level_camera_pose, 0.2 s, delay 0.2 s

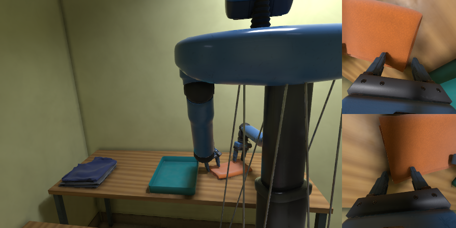R 420 708 1344, -21 98 -7, -90 -22 -37, 60. L 229 711 1265, 17 98 8, -92 19 -35, 70. Base. Camera 746, -2 25 97, 100 7 0
R605677586479598493410478463060 L557678566517598508408519465070 B500500500

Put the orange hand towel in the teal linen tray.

R605678586479598494409479464060
